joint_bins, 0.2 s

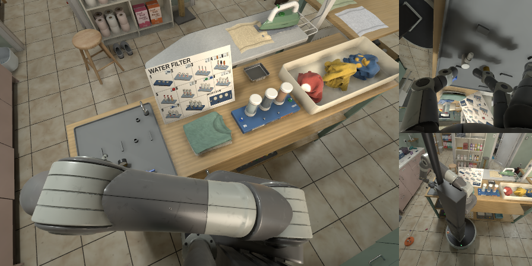R joints -100 59 -4 83 -40 69 36, 93 547 66, 39 -27 -88, 56 83 0, 33, tips 0 -29 176, 30 125 157, 0 27 178, -30 125 157. Torso joints 902. Base. Head 12 64. Camera 0 170 890, 43 9 -90, 21 -98 0

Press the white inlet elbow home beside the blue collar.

128 133 128 126 128 124 130 48 128 130 128 128 128 128 128 124 128 128 128 128 128 128 128 128 128 128
